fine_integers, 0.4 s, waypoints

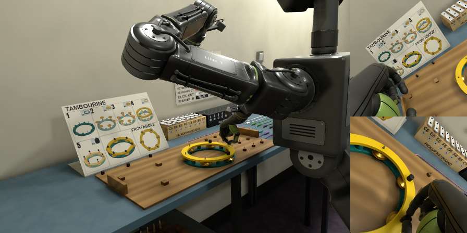R 410 -91 52, 0 -1 -100, 99 -14 0, 3, tips 18 33 107, 18 56 109, 7 45 63, -10 42 56, -22 41 51. L 369 198 345, 0 0 -100, -100 1 0, 14, tips 18 -26 106, 17 -67 107, 6 -43 74, -10 -40 66, -21 -39 60. Base. Camera -251 824 439, 71 -66 -22, -69 -72 -7
40959,-9082,5204,23685,20598,-95,256,1790,3282,10678,1835,5598,10914,652,4478,6296,-1042,4190,5635,-2160,4085,5123,36885,19847,34511,-22125,22279,10,1406,1751,-2618,10604,1740,-6714,10724,632,-4334,7440,-971,-4016,6644,-2110,-3860,6002,0,0,0

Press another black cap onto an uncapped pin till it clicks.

40979,-9088,4418,23676,20595,-84,0,1697,3582,10478,2035,4597,10314,653,4481,6288,-1067,4216,5614,-2160,4185,5123,36873,19822,34519,-22119,22271,25,1437,1755,-2610,10605,1738,-6721,10728,548,-4341,7409,-976,-4026,6652,-2114,-3911,5965,5,-12,2
